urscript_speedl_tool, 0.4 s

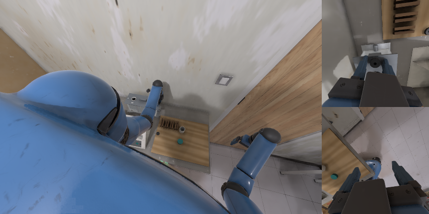R 516 720 180, 0 100 0, 79 0 -62, 94. L -23 782 594, 0 100 1, -50 1 -87, 44. Base. Head 38 55. Camera 936, 0 82 57, 100 0 0

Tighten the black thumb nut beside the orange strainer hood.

speedl(in_tool([0.000, 0.000, 0.000, 0.00, 0.00, 0.00]), a=5) # right
rq_move(0) # right
speedl(in_tool([0.000, 0.001, 0.000, -0.01, -0.02, -1.16]), a=5) # left
rq_move(135) # left
set_base([0.000, 0.000, 0.000])
set_head([0.00, 0.00])
